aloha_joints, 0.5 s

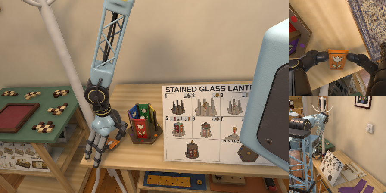R joints 3 88 23 81 116 -24 138, 709 160 42, 0 4 -100, -20 98 4, 41, tips 0 -33 159, 30 111 168, 0 31 161, -30 110 168. Torso joints 886. Camera 143 308 680, 69 -42 -60, -59 -79 -13
[0.048, 1.531, 0.404, 1.412, 2.033, -0.422, 2.411, 0.27, 0.000, -0.033, 0.159, 0.030, 0.111, 0.168, 0.000, 0.031, 0.161, -0.030, 0.110, 0.168, 0.886]

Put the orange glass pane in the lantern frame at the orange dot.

[0.071, 1.496, 0.447, 1.411, 2.060, -0.479, 2.368, 0.17, 0.000, -0.031, 0.158, 0.030, 0.111, 0.167, 0.000, 0.028, 0.159, -0.030, 0.111, 0.167, 0.886]
